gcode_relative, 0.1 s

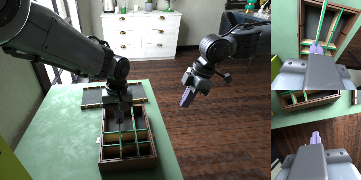R 125 29 148, 0 26 -97, 100 0 0, 0. L 125 266 98, 0 0 -100, 0 -100 0, 4. Camera -300 254 518, 82 -9 -57, -11 -99 0

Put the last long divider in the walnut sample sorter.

T2 G91 G1 X0.0 Y0.0 Z-0.9 A0.0 B0.0 C0.0 S0.3
